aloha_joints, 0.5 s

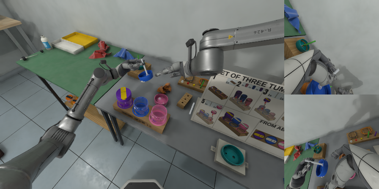R joints 100 68 -103 118 -125 34 -19, 611 -100 233, 23 84 -50, 74 -49 -47, 101, tips 9 -8 134, 26 110 136, 7 109 135, -11 44 71. L joints 32 20 -17 93 94 -39 54, 704 -1 218, -17 -96 23, -96 21 19, 3, tips 17 -40 134, 26 -59 136, 8 -59 137, -11 -46 60. Torso joints 730. Base. Camera 135 -1 607, 66 0 -75, 0 -100 0
[0.567, 0.355, -0.301, 1.628, 1.636, -0.682, 0.938, 0.03, 0.017, -0.040, 0.134, 0.026, -0.059, 0.136, 0.008, -0.059, 0.137, -0.011, -0.046, 0.060, 1.749, 1.190, -1.799, 2.055, -2.187, 0.589, -0.338, 0.97, 0.009, -0.008, 0.134, 0.026, 0.110, 0.136, 0.007, 0.109, 0.135, -0.011, 0.044, 0.071, 0.730, 0.000, 0.000, 0.000]

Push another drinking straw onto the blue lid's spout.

[0.556, 0.340, -0.283, 1.682, 1.614, -0.579, 1.197, 0.00, 0.015, -0.060, 0.126, 0.024, -0.051, 0.132, 0.007, -0.049, 0.132, -0.011, -0.046, 0.060, 1.602, 1.254, -1.689, 2.002, -2.138, 0.369, -0.190, 0.97, 0.009, -0.007, 0.134, 0.026, 0.110, 0.136, 0.007, 0.110, 0.135, -0.011, 0.044, 0.071, 0.730, 0.000, 0.000, 0.000]
